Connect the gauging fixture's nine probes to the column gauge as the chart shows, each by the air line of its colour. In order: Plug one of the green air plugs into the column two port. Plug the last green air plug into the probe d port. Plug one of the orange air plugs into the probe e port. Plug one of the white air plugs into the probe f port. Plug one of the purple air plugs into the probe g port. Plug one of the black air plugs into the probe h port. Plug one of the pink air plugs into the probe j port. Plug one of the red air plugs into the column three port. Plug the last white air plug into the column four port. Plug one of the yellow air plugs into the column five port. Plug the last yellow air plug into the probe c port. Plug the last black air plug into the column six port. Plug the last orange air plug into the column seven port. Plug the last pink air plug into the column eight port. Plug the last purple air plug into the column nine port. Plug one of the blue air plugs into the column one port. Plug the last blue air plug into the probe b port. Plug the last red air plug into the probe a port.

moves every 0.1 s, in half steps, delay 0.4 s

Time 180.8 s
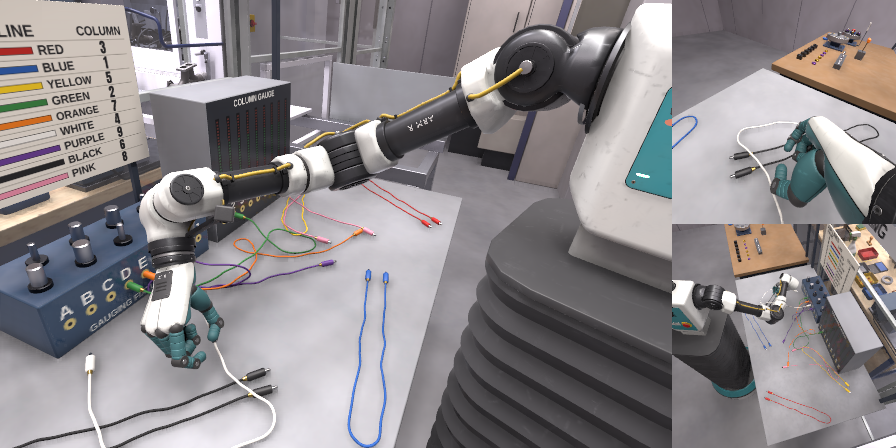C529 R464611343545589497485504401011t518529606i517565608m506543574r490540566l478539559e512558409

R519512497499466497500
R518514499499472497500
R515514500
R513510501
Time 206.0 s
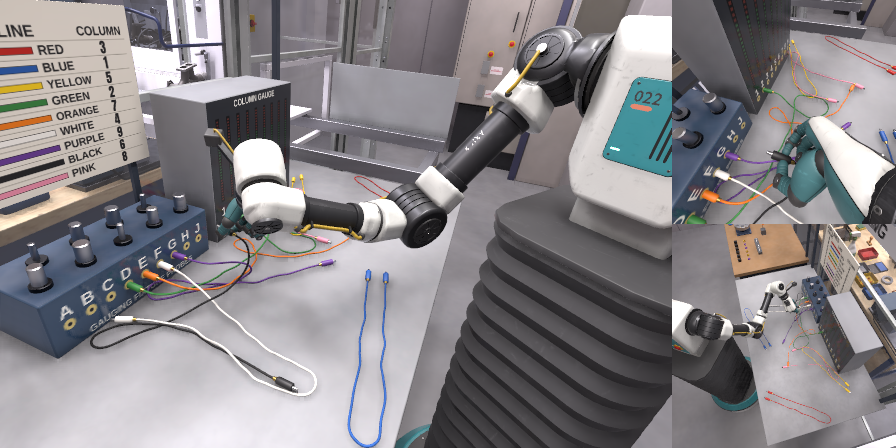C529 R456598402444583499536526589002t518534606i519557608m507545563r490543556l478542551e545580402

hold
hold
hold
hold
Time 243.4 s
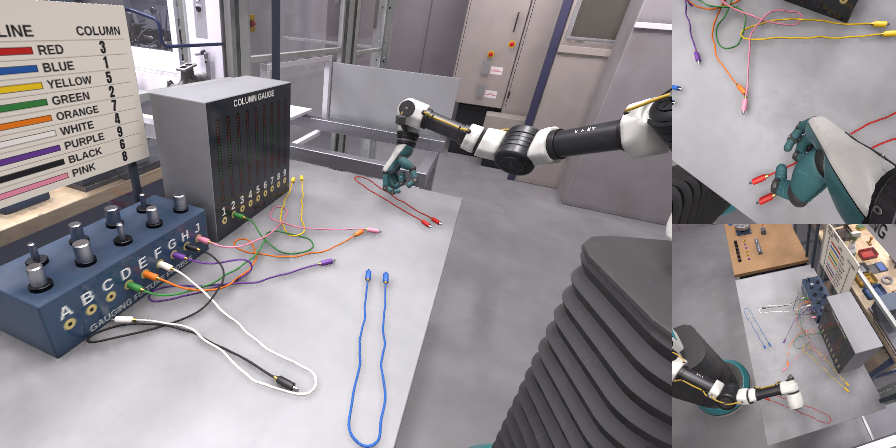C529 R562608497544571444421559513011t517529607i518565608m506544574r490541566l479539560e622562470

R532504502491470527500
R528506501492474529500
R528506501493478532500
R525504502494480534500
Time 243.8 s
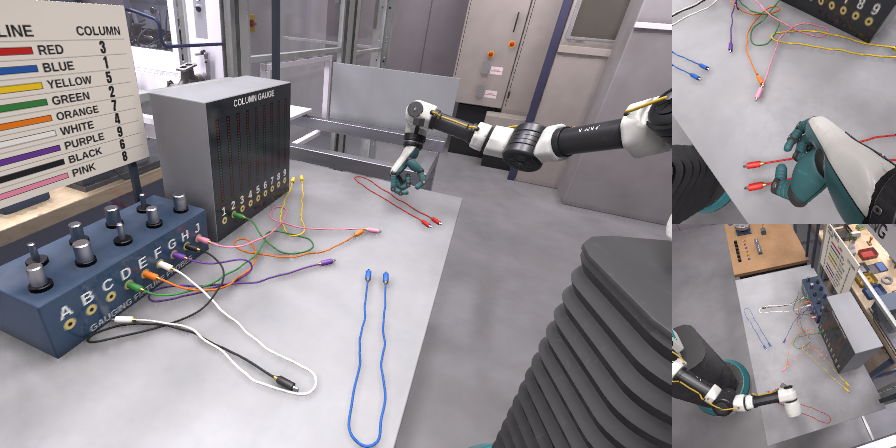C529 R568609499545575452412547491011t517529607i518565608m506544574r490541566l479539560e628561473

R525504502493480534500
R524506499493478534500
R525510497492474529500
R524514495493474521500
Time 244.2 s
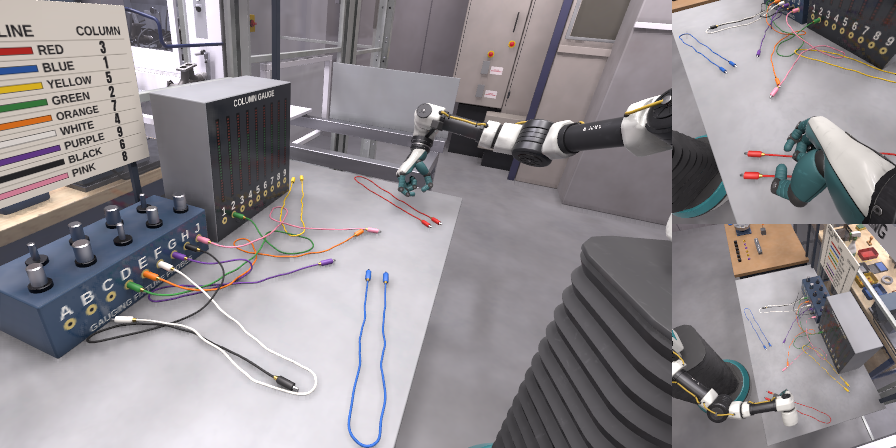C529 R573611500539581456408529472011t517529607i518565608m506544574r490541566l479539560e635559476

R521516491495478513500
R517516490498486506500
R512510492
R508504492
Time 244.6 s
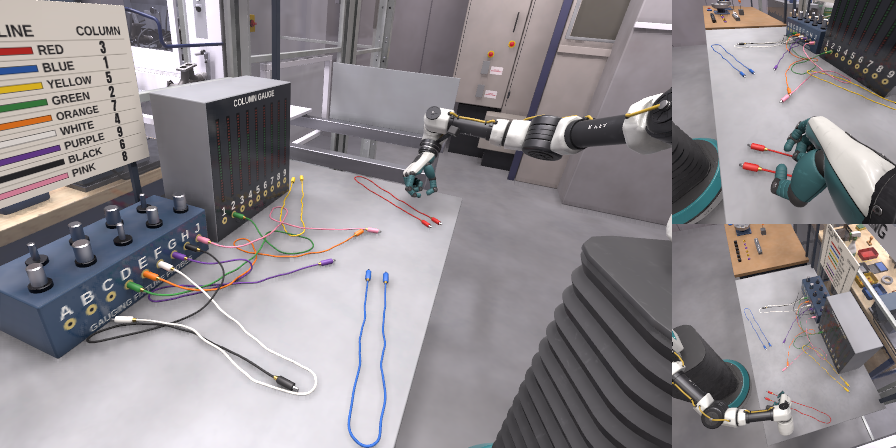C529 R577613501527586457410507457011t517529607i518565608m506544574r490541566l479539560e640556479

hold
hold
hold
hold
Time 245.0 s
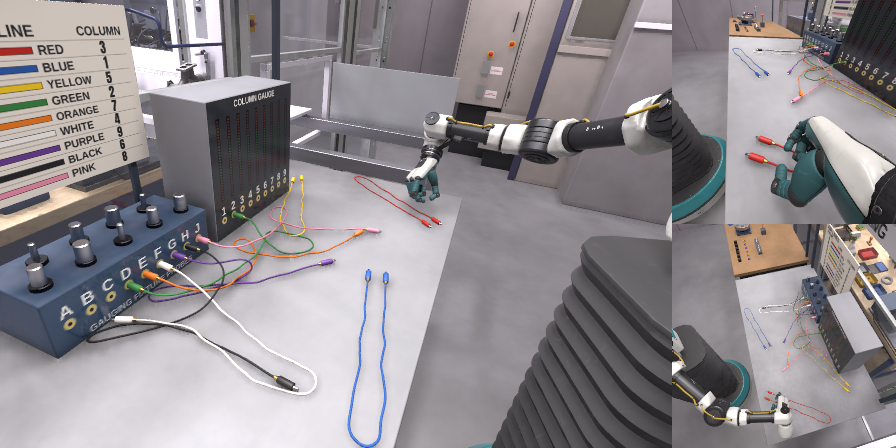C529 R580617500526587458415500448011t517529607i518565608m506544574r490541566l479539560e638558477

hold
R502496494
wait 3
R514508476
R527522455
R534534445
R530536448
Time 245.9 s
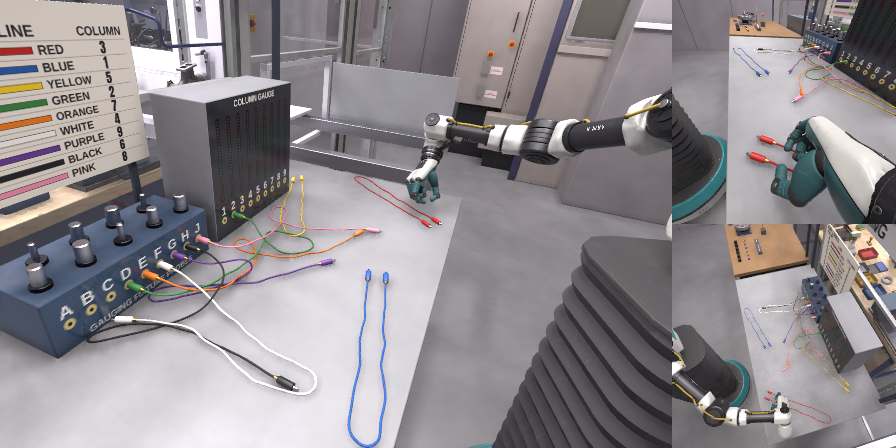C529 R580618500526587458415500448011t517529607i518565608m506544574r490541566l479539560e638558477

R520534461499500502500
R511528479
R500520489
R497514492
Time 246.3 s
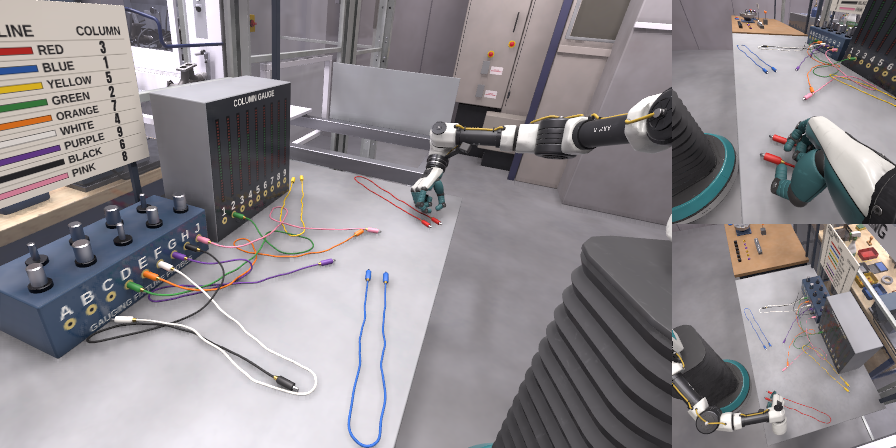C529 R584623492527587458415501447011t517529607i518565608m506544574r490541566l479539560e648556480

R496506494m500500501
hold
hold
R500502494t499505500i500495500
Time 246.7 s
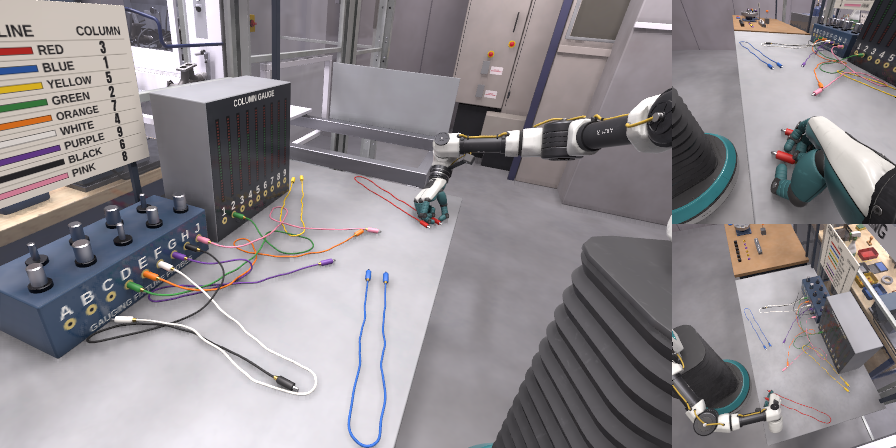C529 R586628489526587458415500447011t518529606i518565608m506544573r490541566l479539560e652557479

R499500493
hold
R500498496i500495500
Rt499498500
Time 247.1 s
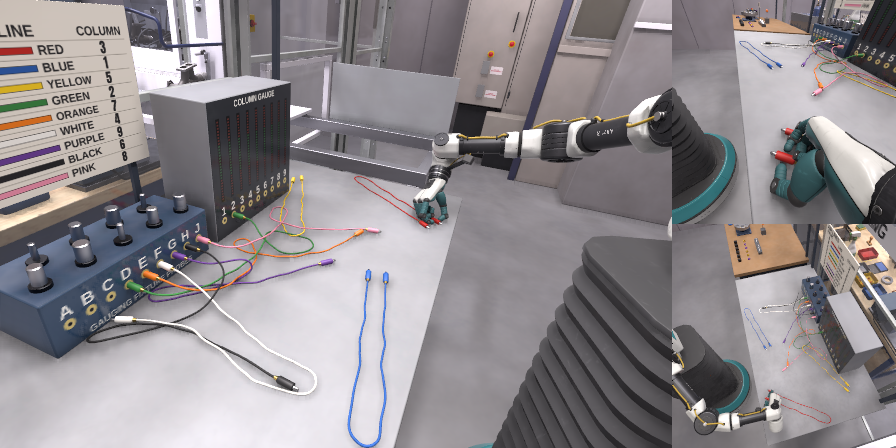C529 R586629488526587458415500447010t518529606i518564607m506544573r490541566l479539560e651558479

R502496496t499497500i500495500
R502492496t500501499i501498499
R503486497t501507497i501494496m500500498r500500498l500500498
R502472496t501513495i502491494m500500497r500500497l501500497
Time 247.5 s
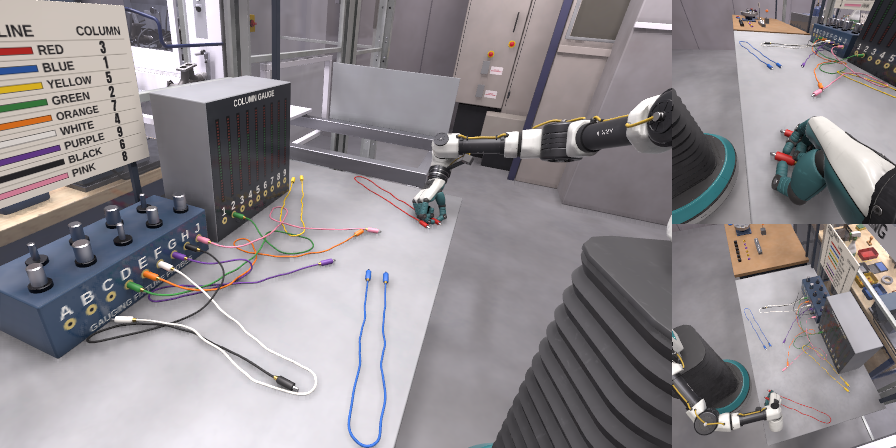C529 R585628488526587458415500447003t518533606i518559608m506544574r490541566l479539560e651558479

R501456498t501509497i501493497m500500497
R501442498t500504499i500496499m500500497r500500497l501501497
R502438496i501496498m500500497r500500497
R502454496m500500497l500500498
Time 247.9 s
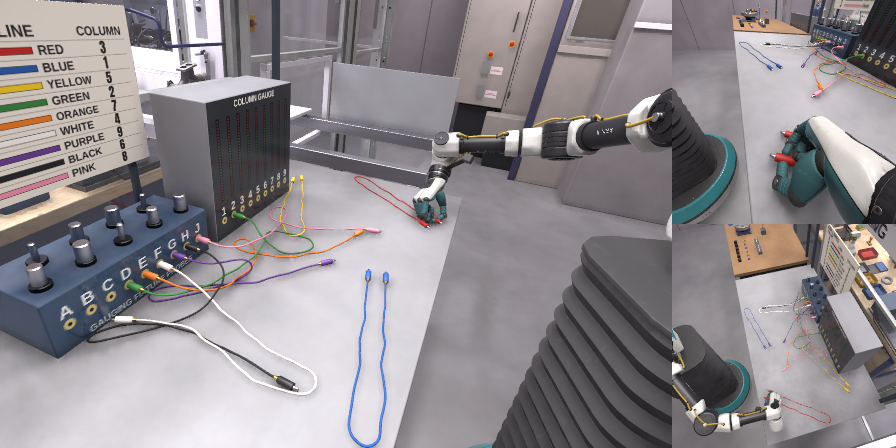C529 R585627488526587458415500447002t518533606i519556607m506544573r490541565l479539559e651557479

R502478496m500500497r500500497l500500498
hold
Rm500500497r499501497l500501498
hold
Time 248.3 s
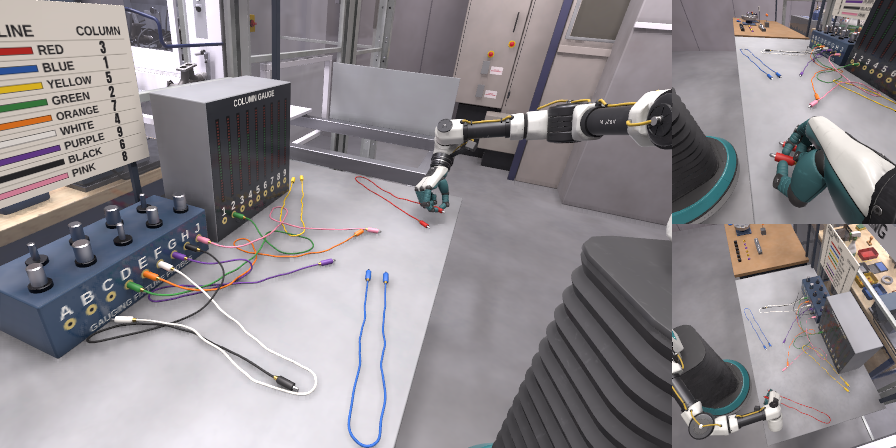C529 R585617488526587458415500447001t518534606i519557608m506544569r490541561l479540555e653547483

Rm500500497r500501498l500501498
hold
R503496499
Rm500501499r499501499l500501499
hold
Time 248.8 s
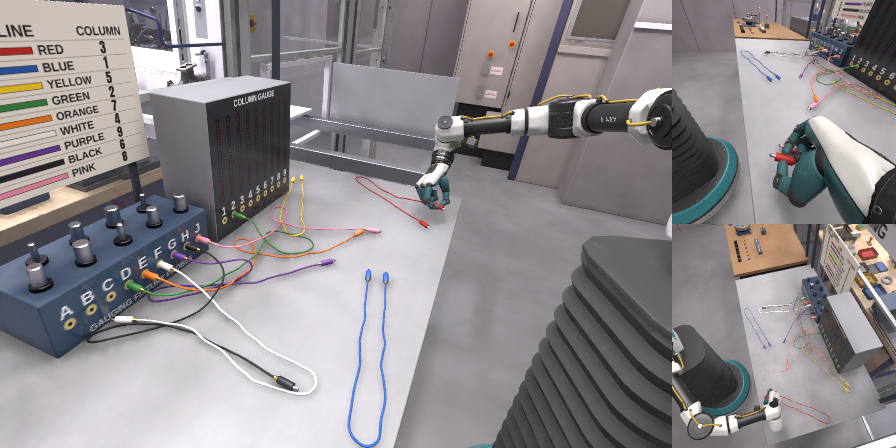C529 R585616488526587458415500447001t518534606i519557608m506544565r490541558l479541552e653544484

hold
R497486501502506496500
R493476506504514491500
R492472510509520484500
R492478510512524477500
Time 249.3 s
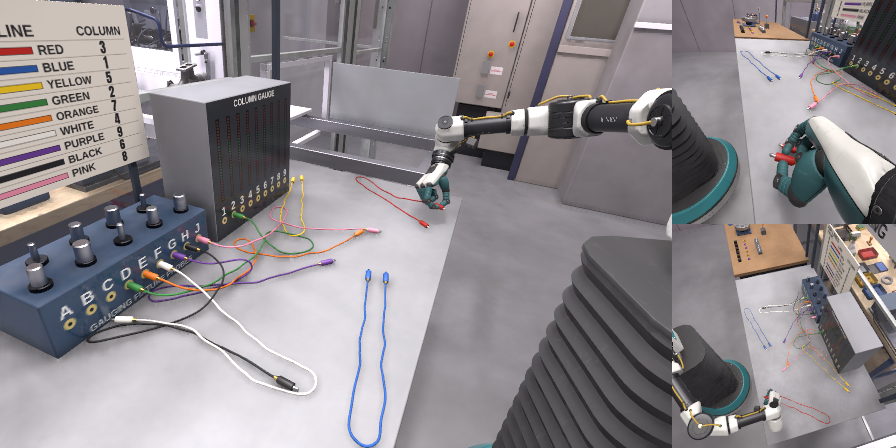C529 R585616488526587458415500447002t518534606i519557608m506545563r490542556l478542551e653544484

R492484510514522471500
R492486510513520469500
R489486511515520469500
R488488513517522470500
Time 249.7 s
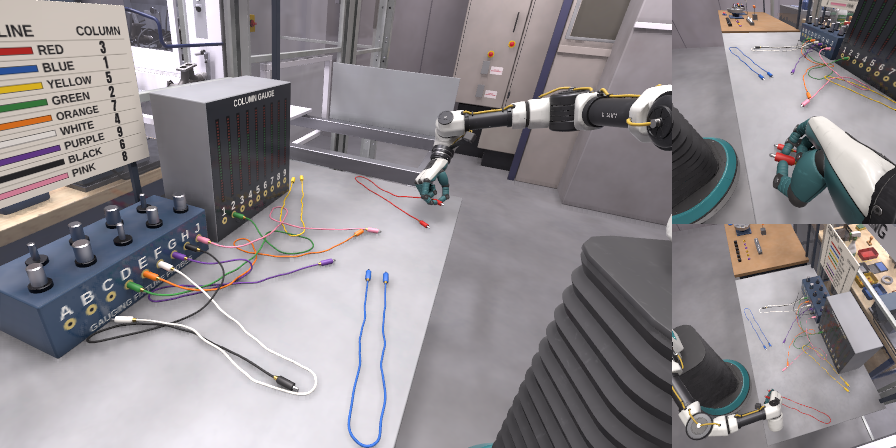C529 R584613490529586458411508456002t518534606i519557608m506545563r490542556l478542551e653539485

R488488514517526475500
R487488516515530478500
R487488516516532483500t501504498r500501500
R485490515515534485500
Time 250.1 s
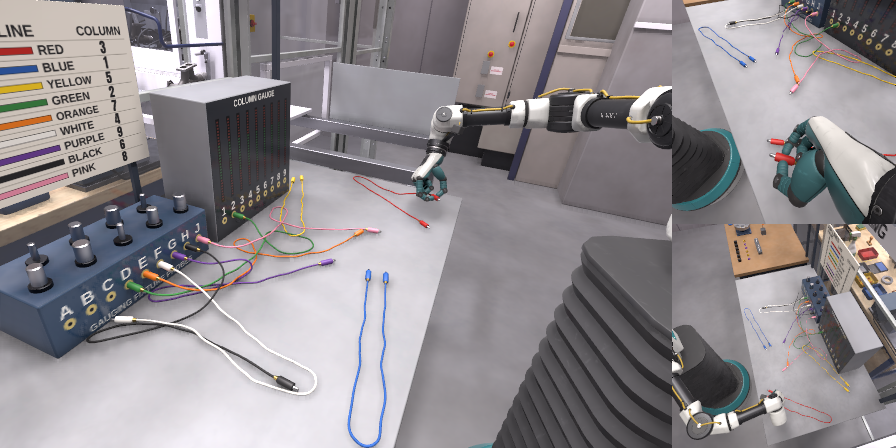C529 R582611493540583461409530471002t518534606i519557608m506545563r490542556l478542551e652540485

R484488517517536485500
R486488518516536487500
R485490520515536489500
R485490520515536491500
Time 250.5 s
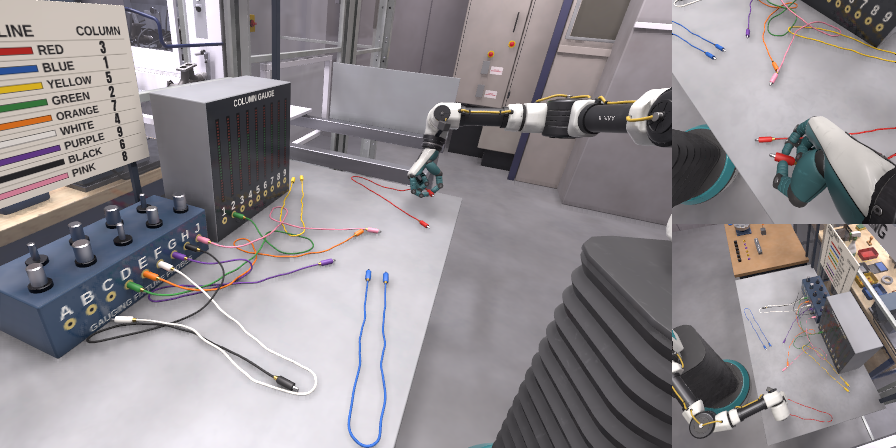C529 R579609496544581461411546493002t518534606i519557608m506545563r490543556l478542551e651544484

R483492519516538493500
R483490519516538493500
R483490519515538495500
R483490519514538497500
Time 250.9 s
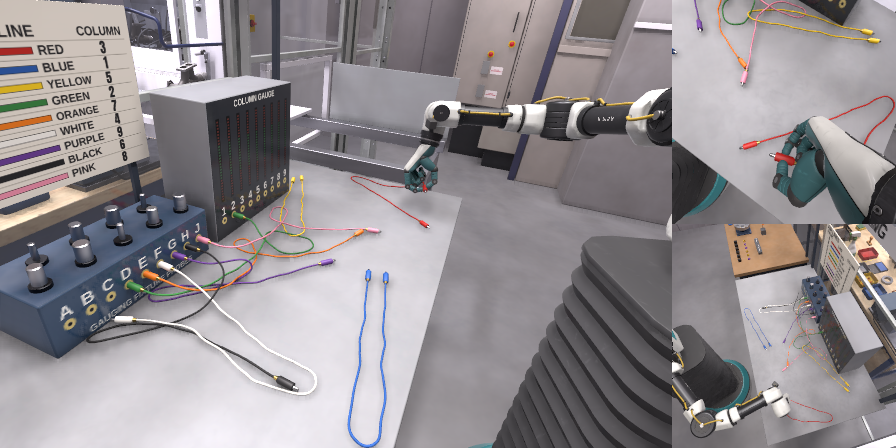C529 R576608501541581458417552520002t518534606i519557608m506545563r490543556l478542551e650546483

R485490520513538499500
R486492518513538501500
R484492517513538501500
R484494517513538501500
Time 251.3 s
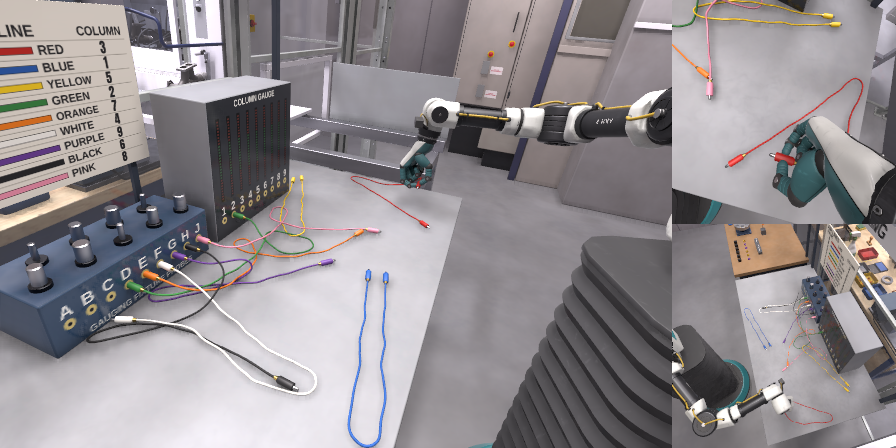C529 R572607505533584456428552545002t518534606i519557608m506545563r490543556l478542551e649549482

R483492519512540503500
R485492520513540505500
R486492518512538507500
R487492516512538507500
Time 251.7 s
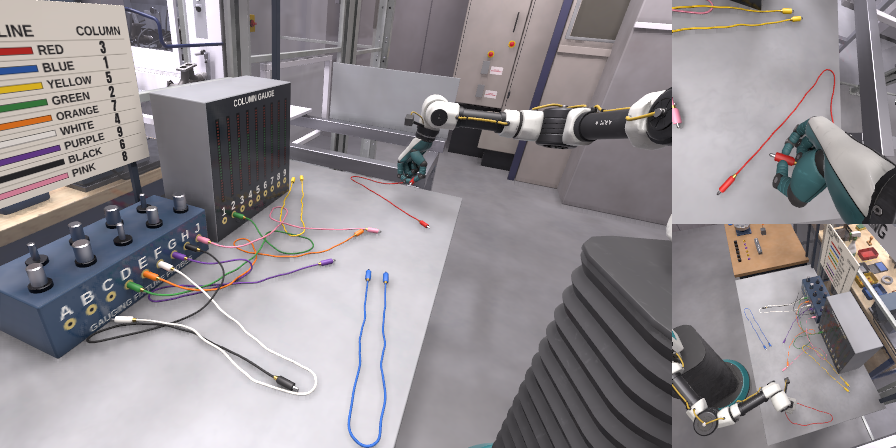C529 R568606509522587456443548567002t518534606i519557608m506545563r490543556l478542551e648550482

R485492515510538506500
R485494515510538508500
R485496515511538511500
R488494514511538511500
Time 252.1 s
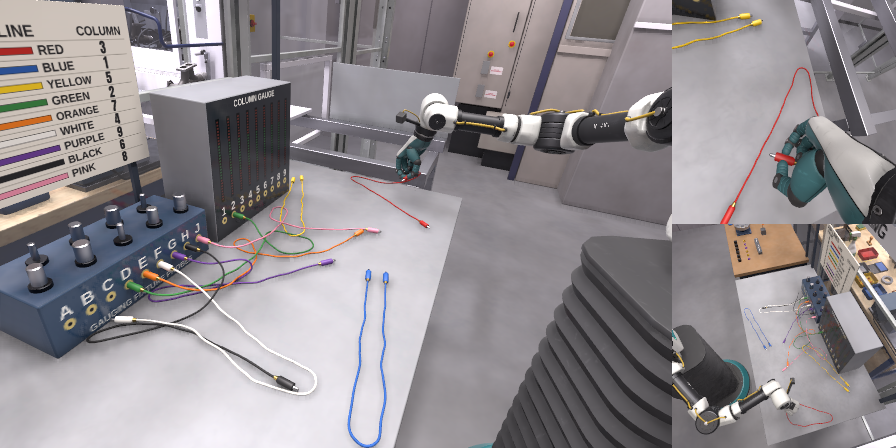C529 R564605514507591460461540583002t518534606i519557608m506545563r490543556l478542551e647553481

R488494514511538511500
R488492514510538513500
R488494513510538513500
R489494511509536515500
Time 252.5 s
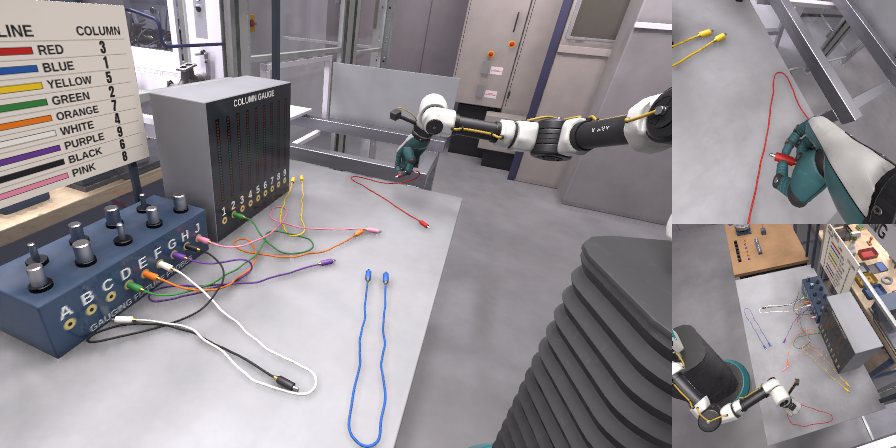C529 R561605518492594466482532593002t518534606i519557608m506545563r490543556l478542551e646557479

R490496509508536516500
R492494510509534519500
R492496508509534521500
R492496508509534521500
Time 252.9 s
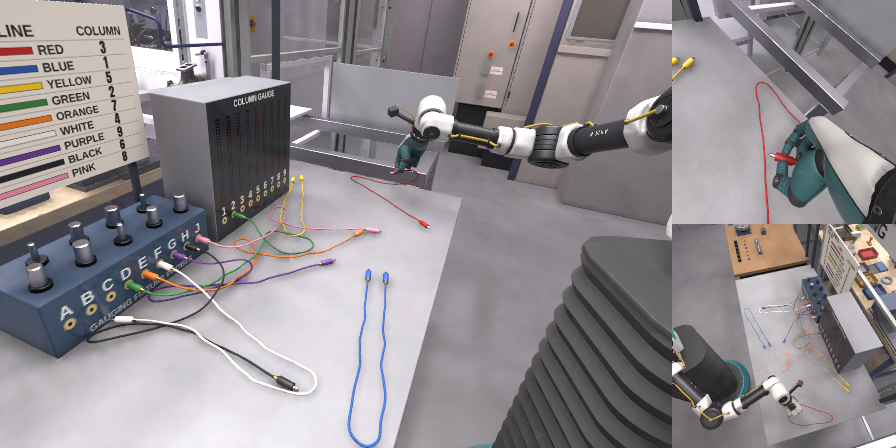C529 R557604521476594476505525597002t518534606i519557608m506545563r490543556l478542551e644561477

R492496508507534520500
R492494508507534520500
R492496508505536519500
R491496507504536517500
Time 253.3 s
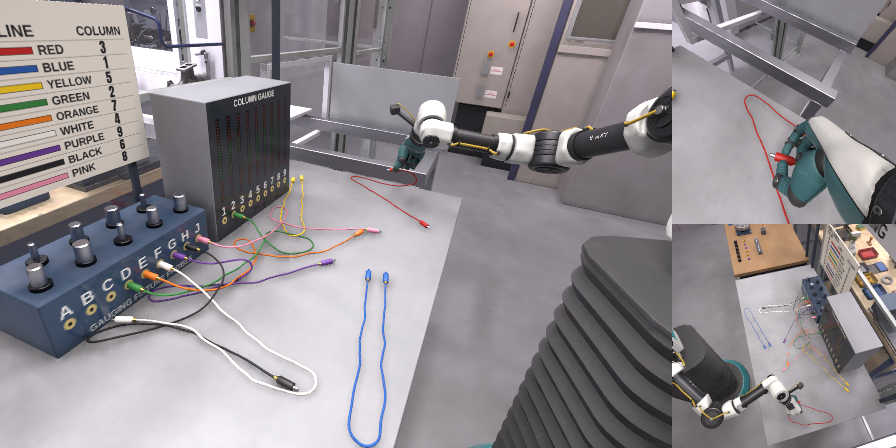C529 R555604524460591489524522594002t518534606i519557608m506545563r490543556l478542551e644564475

R490494509504532512500
R488492508501524507500
R493494506500514504500
hold
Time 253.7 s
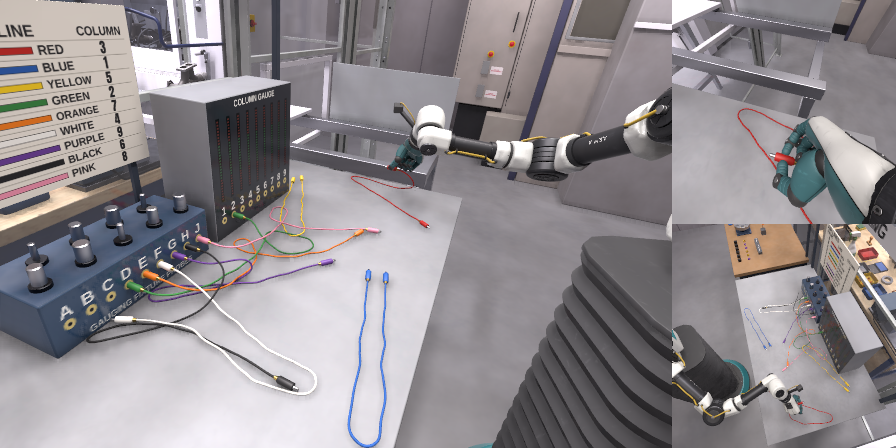C529 R553603526448585504543523587002t518534606i519557608m506545563r490543556l478542551e643568473

hold
hold
hold
B504502502
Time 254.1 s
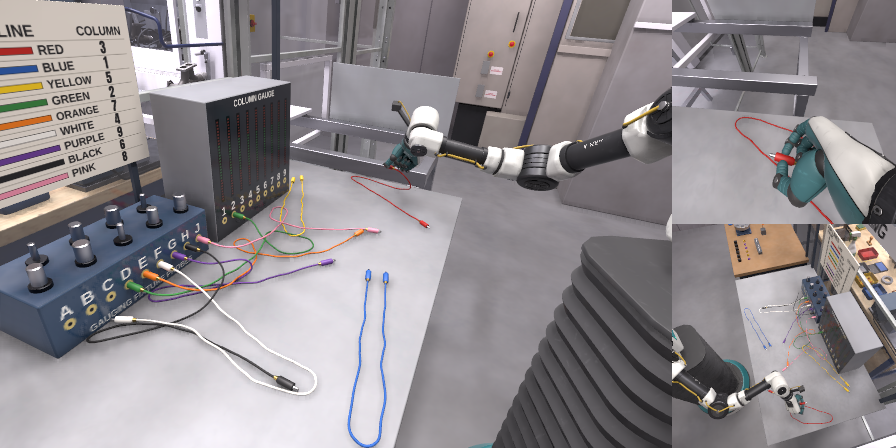C529 R551603529444582512554525580002t518534606i519557608m506545563r490543556l478542551e636573468

B511506505
B519511509
B526516512
R492498494 B533520516
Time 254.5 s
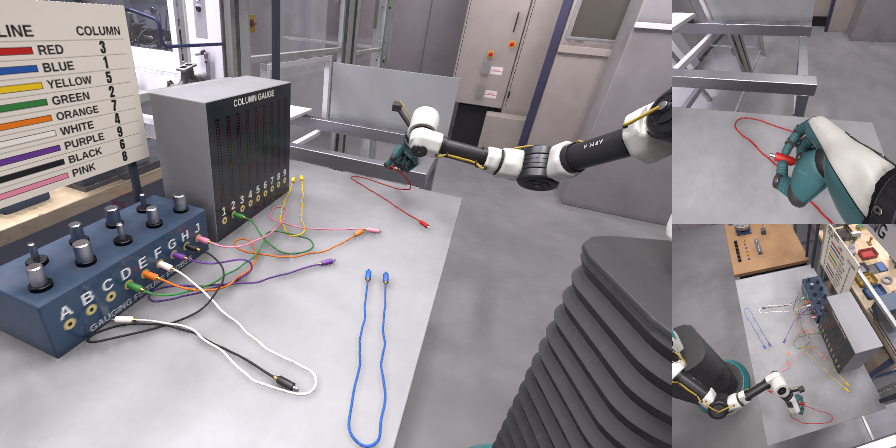C529 R551603529444582512554525580002t518534606i519557608m506545563r490543556l478542551e637573468

B539523518
B543526520
B546528522
B548529523
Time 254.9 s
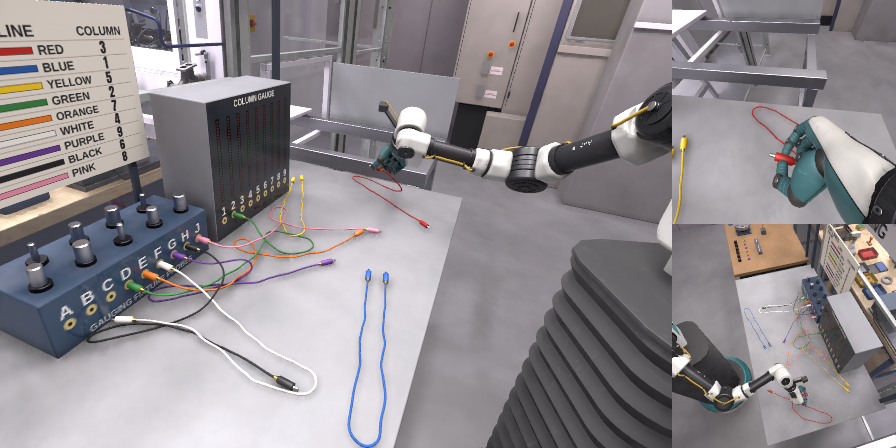C529 R537603521444582510552525582002t518534606i519557608m506545563r490543556l478542551e626573464

B549529523
B549530523
B546528523
B544526521
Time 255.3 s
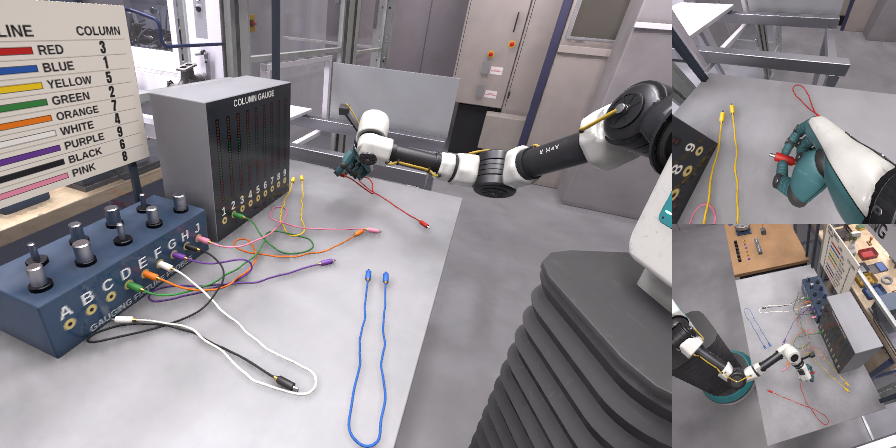C529 R508603502443582507547525585002t518534606i519557608m506545563r490543556l478542551e602573452

B539523518
B533520516
B527516513
B520512510
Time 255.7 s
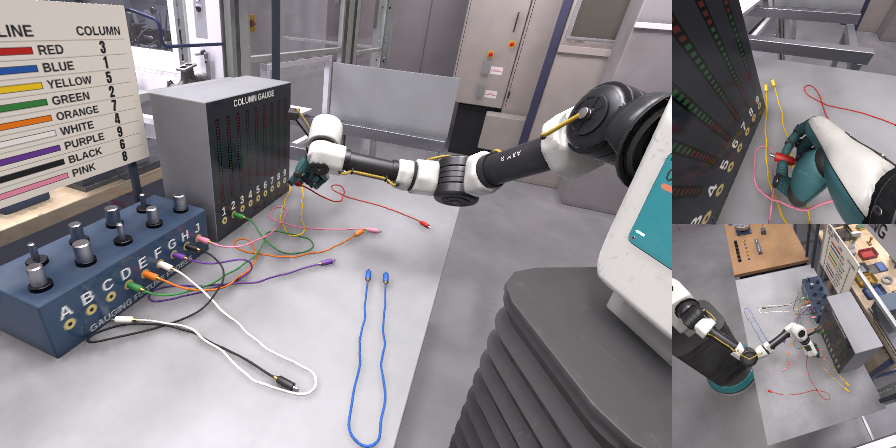C529 R477603480443582503541525588002t518534606i519557608m506545563r490543556l478542551e575573436

B512507506
hold
hold
hold
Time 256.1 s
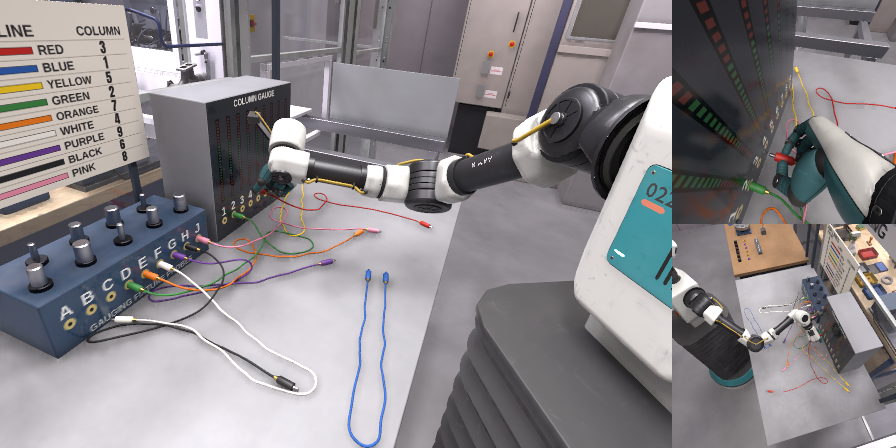C529 R459603464443582501537525590002t518534606i519557608m506545563r490543556l478542551e557573424

hold
hold
hold
hold
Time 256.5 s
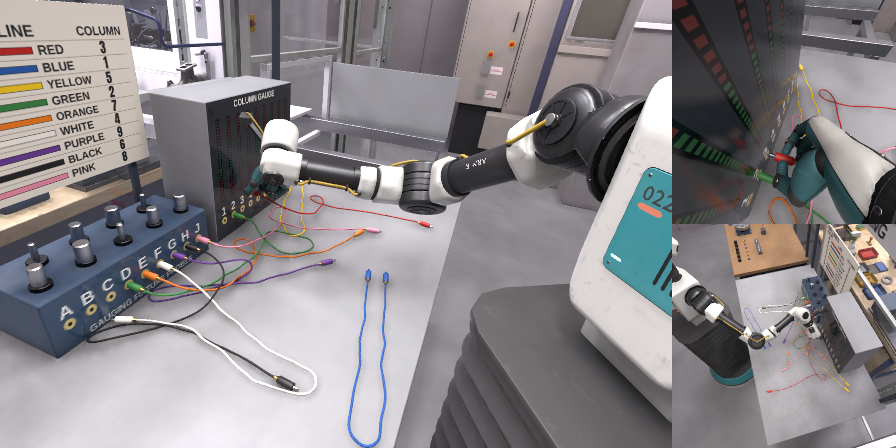C529 R456603462443582500536525590002t518534606i519557608m506545563r490543556l478542551e553573421

hold
R509512499500502500500
R513528501
R515550500501504498500
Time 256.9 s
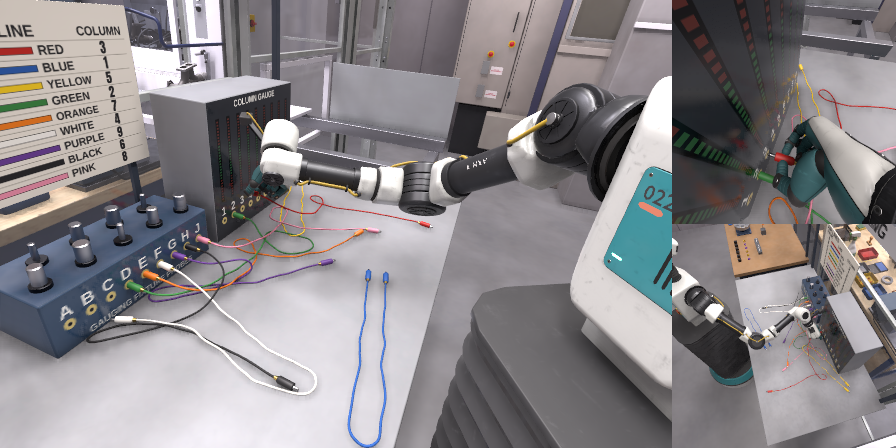C529 R456603462443582500536525590002t518534606i519557608m506545563r490543556l478542551e553573421

R514558502501506498500
R507556503501506498500
R500542504
R495524502
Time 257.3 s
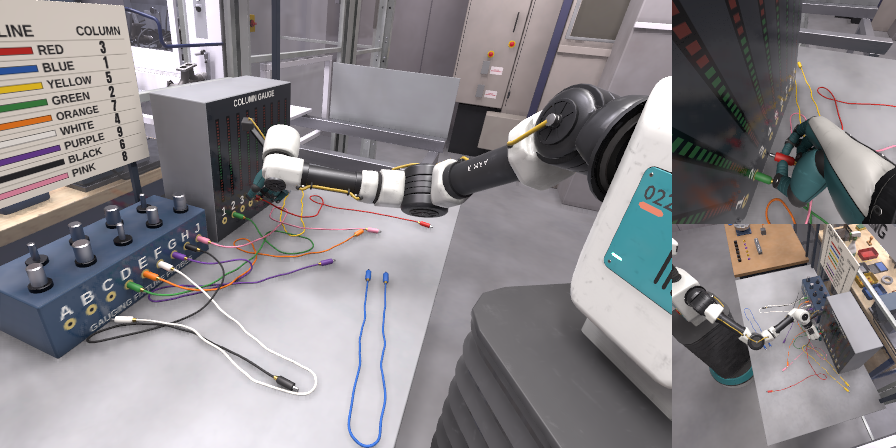C529 R457607462443582501537525590002t518534606i519557608m506545563r490543556l478542551e554574421

R497510503
R497500501
hold
hold
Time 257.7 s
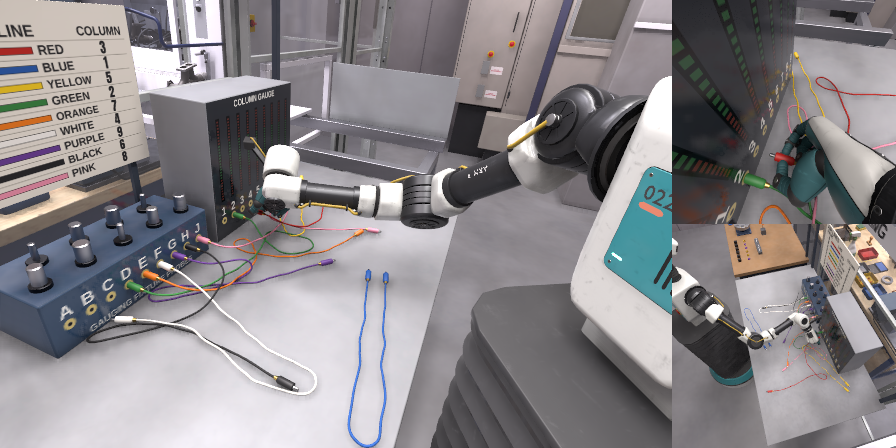C529 R458617463444583503540524588002t518534606i519557608m506545563r490543556l478542551e553578417

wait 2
R490494503
R481492505
R479492504
R487494501
